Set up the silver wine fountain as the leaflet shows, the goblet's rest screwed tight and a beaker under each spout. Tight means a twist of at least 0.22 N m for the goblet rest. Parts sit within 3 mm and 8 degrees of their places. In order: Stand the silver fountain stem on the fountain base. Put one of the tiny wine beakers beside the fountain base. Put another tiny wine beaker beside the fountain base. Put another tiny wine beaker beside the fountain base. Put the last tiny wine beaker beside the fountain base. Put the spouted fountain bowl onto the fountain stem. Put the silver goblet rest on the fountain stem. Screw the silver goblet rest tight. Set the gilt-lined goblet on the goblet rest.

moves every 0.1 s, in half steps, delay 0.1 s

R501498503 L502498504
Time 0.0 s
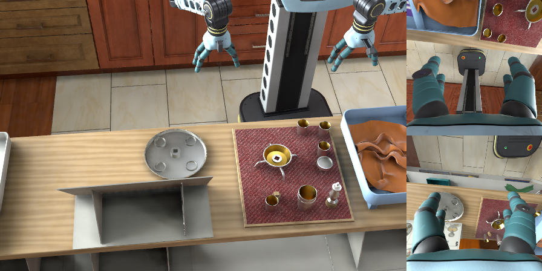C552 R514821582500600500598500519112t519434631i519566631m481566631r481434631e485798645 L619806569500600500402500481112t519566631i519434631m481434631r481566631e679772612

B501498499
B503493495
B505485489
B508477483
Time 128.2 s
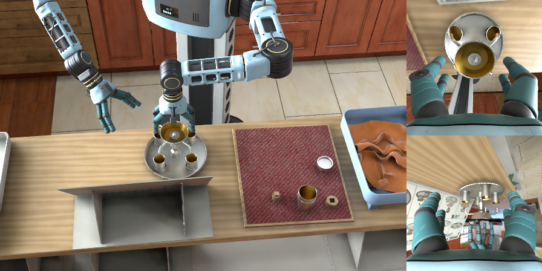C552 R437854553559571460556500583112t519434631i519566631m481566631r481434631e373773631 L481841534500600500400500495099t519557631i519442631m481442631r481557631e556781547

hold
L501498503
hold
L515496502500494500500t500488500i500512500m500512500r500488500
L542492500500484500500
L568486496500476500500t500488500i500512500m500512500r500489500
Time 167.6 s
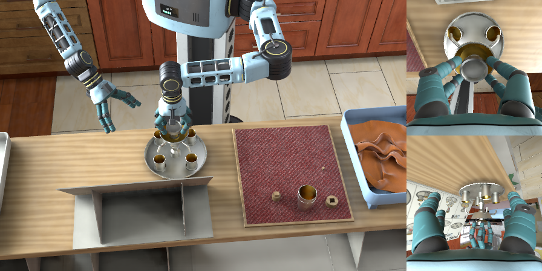C552 R437854553559571460556500583112t519434631i519566631m481566631r481434631e373773631 L481843534500600500400500496040t519528631i519472631m481472631r481529631e556783547

Lt500496500i500505500r500496500
Lt500501500i500500499m500499500r500496500
Lt500493498i500513496m500513496r500489497
Lt499484494i500526490m500526490r500476491
Lt499477491i500536484m500536483r500467485
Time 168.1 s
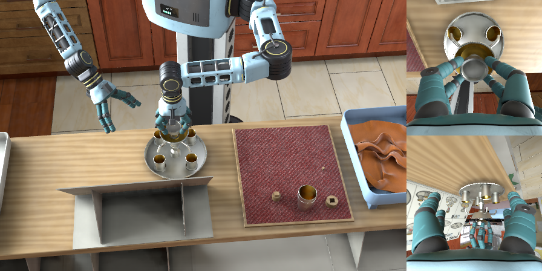C552 R437854553559571460556500583112t519434631i519566631m481566631r481434631e373773631 L481843534500600500400500496033t519524630i519476630m481475631r481525630e556783547

Li500533485m500533485
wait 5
L500500500500514500500
L500502500500530500500
L501502503500550500500
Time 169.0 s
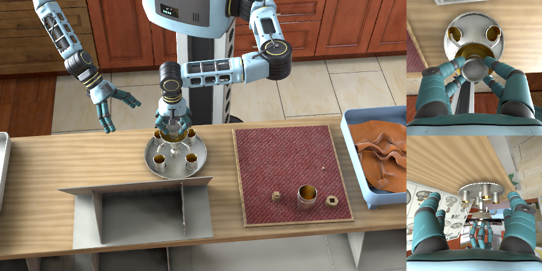C552 R437854553559571460556500583112t519434631i519566631m481566631r481434631e373773631 L481843534500600500400500500029t519523630i519478630m481477630r481523630e556783547

L501502503500560500500
L501502503500548500500
hold
L502502501499512502500
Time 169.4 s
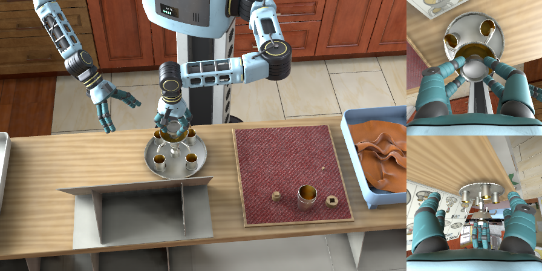C552 R437854553559571460556500583112t519434631i519566631m481566631r481434631e373773631 L481843534500600500404500528029t519523630i519477630m481477630r481523630e556783547

hold
hold
hold
L501502503500514500500
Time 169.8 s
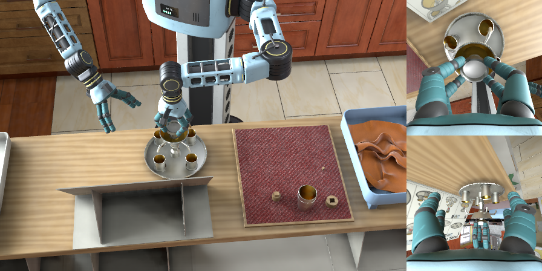C552 R437854553559571460556500583112t519434631i519566631m481566631r481434631e373773631 L481843534500600500405500531029t519523630i519478630m481477630r481523630e556783547

L501502503500528500500
L502502501500550500500
L502502501500560500500
L502502501500550500500
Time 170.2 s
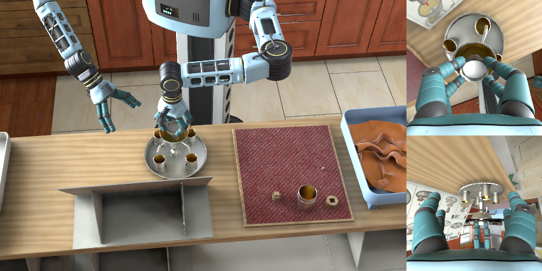C552 R437854553559571460556500583112t519434631i519566631m481566631r481434631e373773631 L481843534500600500412500547029t519523630i519478630m481477630r481523630e556784547

hold
hold
hold
hold
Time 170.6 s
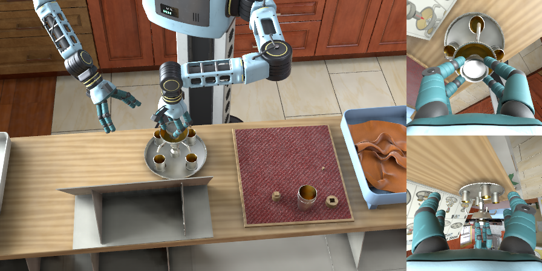C552 R437854553559571460556500583112t519434631i519566631m481566631r481434631e373773631 L481843534500600500421500561029t519523630i519478630m481477630r481523630e556784547

L501502503500514500500
L501502503500528500500
L501502503500550500500
L502502501500560500500
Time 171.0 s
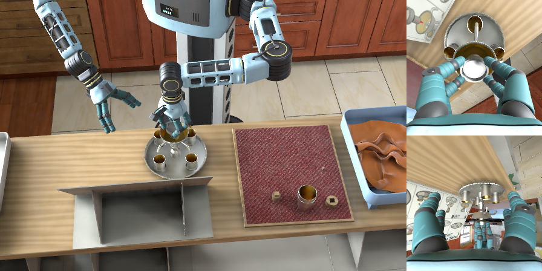C552 R437854553559571460556500583112t519434631i519566631m481566631r481434631e373773631 L481843534500600500427500568029t519523630i519478630m481477630r481523630e556784547

L502502501502550501500
hold
hold
hold
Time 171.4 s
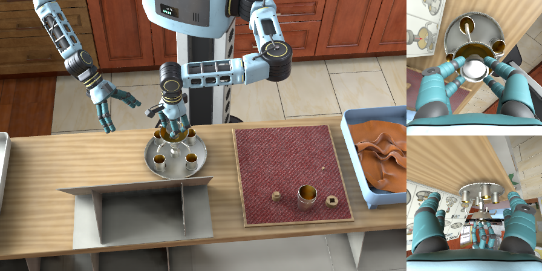C552 R437854553559571460556500583112t519434631i519566631m481566631r481434631e373773631 L481843534500600500446500584029t519523630i519478630m481477630r481523630e556784547

hold
L501502503500514500500
L501502503500532500500
L501502503500562500500e496494500
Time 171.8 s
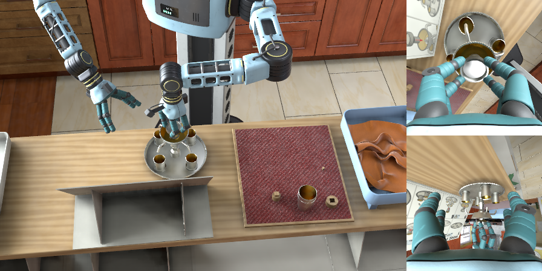C552 R437854553559571460556500583112t519434631i519566631m481566631r481434631e373773631 L481843534500600500450500586029t519523630i519478630m481477630r481523630e556784547

L501502503500582500500
L501502503500568500500
L502502501500542500500
hold
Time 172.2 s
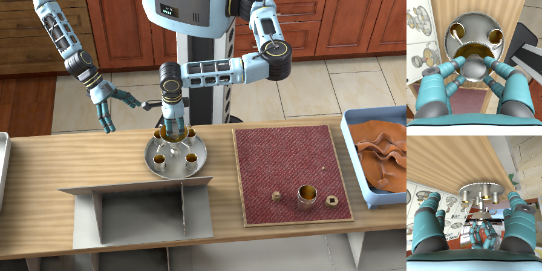C552 R437854553559571460556500583112t519434631i519566631m481566631r481434631e373773631 L481843534500600500485500599029t519523629i519478630m481477630r481523630e556784547

Lt500480493r500468485
hold
hold
L501502503500512500500
L501502503500530500500
